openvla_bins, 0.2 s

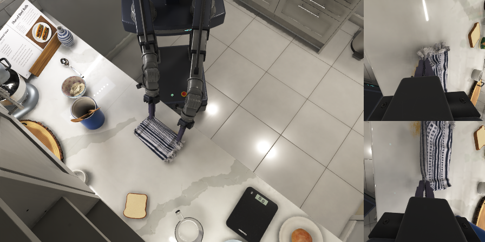R -158 -26 1402, -7 81 58, -62 42 -66, 4. L -14 88 1359, -28 75 60, -55 39 -74, 4. Camera 1343, 0 -34 -94

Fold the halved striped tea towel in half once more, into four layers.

132 126 134 138 129 128 20 131 126 134 136 132 126 21
